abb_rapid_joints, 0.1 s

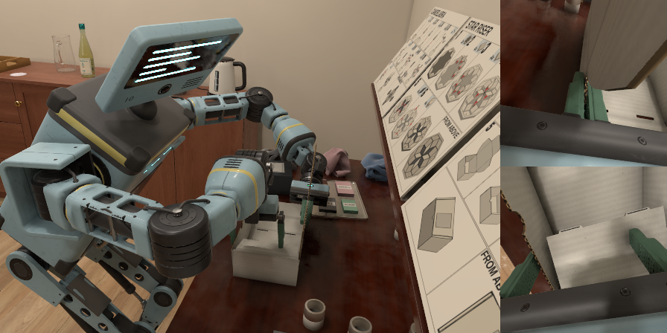R joints 130 26 -90 112 89 -90 -5, 468 -68 74, 11 0 -99, 99 1 11, 110. L joints 132 41 -121 87 2 43 -104, 575 87 59, 0 -93 -37, -100 0 2, 3. Torso joints 276. Base. Camera 609 -874 669, -18 88 -43, 98 22 4
T_ROB_R: MoveAbsJ [129.7,26.2,-89.9,112.4,88.6,-90.1,-4.6], vmax, fine, tool0;
T_ROB_R: g_MoveTo 109.6;
T_ROB_L: MoveAbsJ [131.8,40.7,-120.7,87.2,2.1,42.8,-103.6], vmax, fine, tool0;
T_ROB_L: g_MoveTo 2.5;
Set_torso [275.8];
Set_base [0.0,0.0,0.0];

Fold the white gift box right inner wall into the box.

T_ROB_R: MoveAbsJ [128.7,26.2,-89.9,109.9,90.2,-90.3,-7.2], vmax, fine, tool0;
T_ROB_R: g_MoveTo 109.8;
T_ROB_L: MoveAbsJ [131.2,40.7,-120.5,86.8,2.3,43.3,-104.0], vmax, fine, tool0;
T_ROB_L: g_MoveTo 0.0;
Set_base [-0.1,0.0,0.0];
